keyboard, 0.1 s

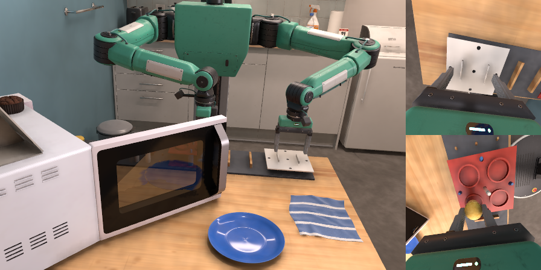R 22 518 1158, 0 100 1, 8 -1 100, 40. L 340 558 1162, -1 100 -1, -100 -1 8, 94. Base. Camera 634, 2 41 91, 100 -4 0

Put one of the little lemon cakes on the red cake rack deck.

R> f1 x2
